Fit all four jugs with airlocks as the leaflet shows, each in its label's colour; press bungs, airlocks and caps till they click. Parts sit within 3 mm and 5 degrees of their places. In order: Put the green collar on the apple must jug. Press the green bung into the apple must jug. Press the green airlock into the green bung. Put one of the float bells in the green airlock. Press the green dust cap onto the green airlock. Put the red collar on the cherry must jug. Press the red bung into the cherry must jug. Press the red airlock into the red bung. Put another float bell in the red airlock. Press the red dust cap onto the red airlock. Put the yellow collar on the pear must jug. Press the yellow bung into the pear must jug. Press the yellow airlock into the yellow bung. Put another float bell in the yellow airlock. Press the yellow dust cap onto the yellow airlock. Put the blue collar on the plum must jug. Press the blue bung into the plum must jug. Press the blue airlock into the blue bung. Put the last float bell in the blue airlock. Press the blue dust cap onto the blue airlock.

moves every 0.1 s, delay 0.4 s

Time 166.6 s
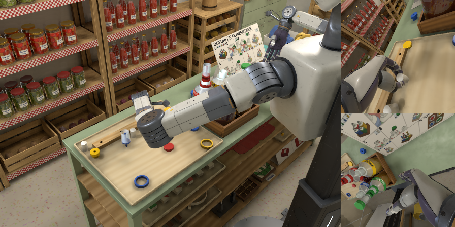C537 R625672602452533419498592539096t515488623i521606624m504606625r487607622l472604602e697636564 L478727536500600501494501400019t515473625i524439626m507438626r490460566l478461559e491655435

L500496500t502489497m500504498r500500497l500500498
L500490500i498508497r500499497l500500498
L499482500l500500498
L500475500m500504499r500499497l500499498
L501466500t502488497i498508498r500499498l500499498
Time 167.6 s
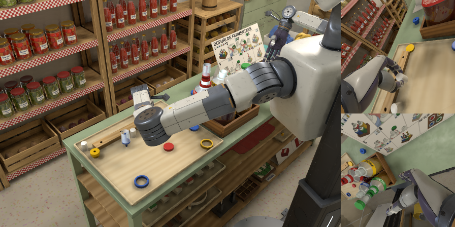C537 R625672602452533419498592539096t515488623i521606624m504606625r487607622l472604602e697636564 L478717536499600501494501400017t514471624i524439626m506439625r490459557l479459552e489650433

L526462512
L530464514500498500500
L532465515500497500500
L533466516500497500500
L532466515500498499500
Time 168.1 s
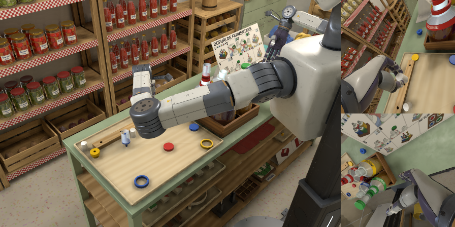C537 R625672602452533419498592539096t515488623i521606624m504606625r487607622l472604602e697636564 L481695538499600500495500400017t515471625i524439626m506439625r490458556l478458551e486641432

L533465515500498499500
L533465515500498500500
L534466515499498500500
L535469516499498500500
L536473517500498500500
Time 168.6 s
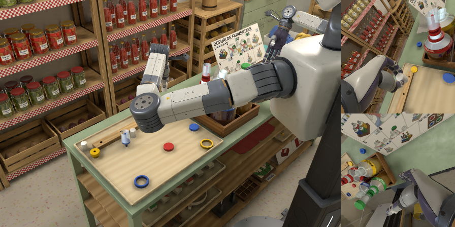C537 R625672602452533419498592539096t515488623i521606624m504606625r487607622l472604602e697636564 L497677544499600500499500400017t515471625i524439626m506439625r489457556l478458551e486641440

L538476518
L539479520501500500500t501486496i498509497m500504498
L541480522
L541482523501500500500
L539485522
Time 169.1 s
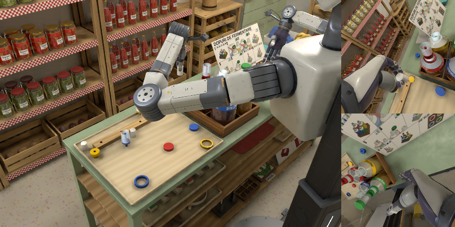C537 R625672602452533419498592539096t515488623i521606624m504606625r487607622l472604602e697636564 L515661552499600500503500400017t515471625i524439626m506439625r489457556l478458551e487643456

L537492521501500500500
L530502517e512499526
L519512511
L509517506
L504517502
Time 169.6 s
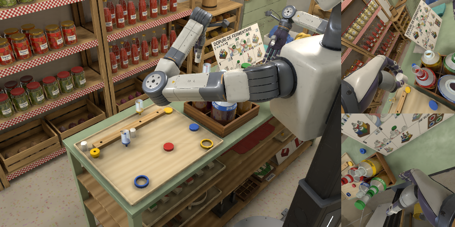C537 R625672602452533419498592539096t515488623i521606624m504606625r487607622l472604602e697636564 L535651562499600501503501400017t514471624i524439626m506439625r489457556l478458551e494643478

L501512500
L500506500
hold
hold
hold
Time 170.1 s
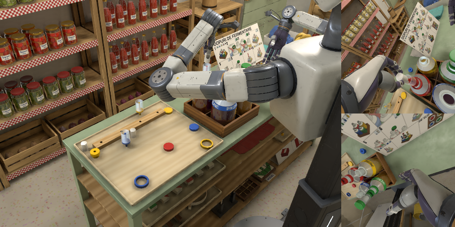C537 R625672602452533419498592539096t515488623i521606624m504606625r487607622l472604602e697636564 L545656567499600502503502400017t514471624i524439626m506439625r489457556l478458551e498645485

hold
L500501500501500499500
L500502500502500498500
L500502501502500497500
L499501501502500497500
L499502501
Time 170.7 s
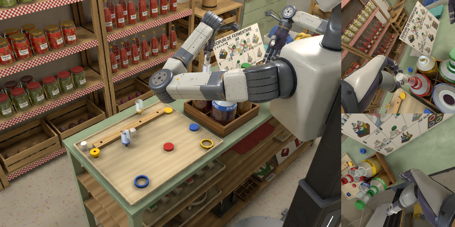C537 R625672602452533419498592539096t515488623i521606624m504606625r487607622l472604602e697636564 L545658568500600502503502400017t514471624i524439626m506439625r489457556l478458551e498646484

hold
L500502500
hold
hold
hold
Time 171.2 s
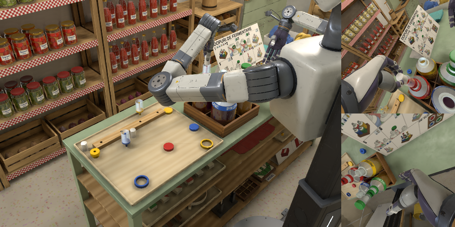C537 R625672602452533419498592539096t515488623i521606624m504606625r487607622l472604602e697636564 L545659568504600505503505400017t514471624i524439626m506439625r489457556l478458551e498648482

L500501500
L500502500
L500504500
L500505500
L500505500
L500505500
L500505500
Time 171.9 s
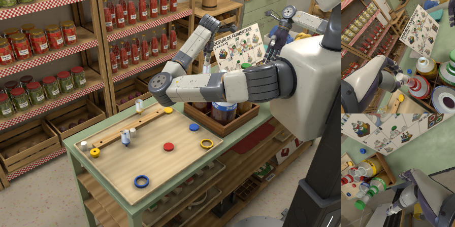C537 R625672602452533419498592539096t515488623i521606624m504606625r487607622l472604602e697636564 L545659568503600505503505400017t514471624i524439626m506439625r489457556l478458551e498648482

L500506500t503487497i498510497m500504499
L500506500
L500506500
L500505500
L500504500
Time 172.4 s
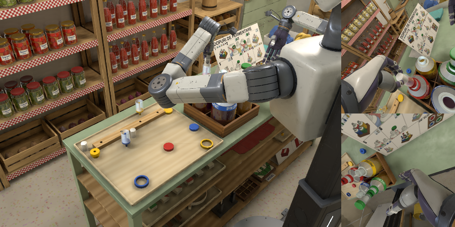C537 R625672602452533419498592539096t515488623i521606624m504606625r487607622l472604602e697636564 L545662568503600505503505400017t514471624i524439626m506439625r489457556l478458551e498649481

L500504500
L500503500
L500502500
hold
hold
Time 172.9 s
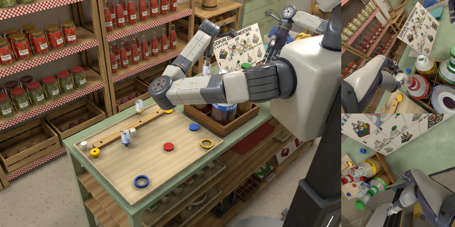C537 R625672602452533419498592539096t515488623i521606624m504606625r487607622l472604602e697636564 L545665568503600505503505400017t515471625i524439626m506439625r489457556l478458551e498651480

hold
Lt501493498i499505498m500502499
Lt499500500i500501500m500501500
Lt500502500i500498500m500498500
Lt500504500i500496500m500495500
Lt501509500i500487499m500489500r500501502l500501501
Lt501521499i499475498m500476499r501503503l500500503
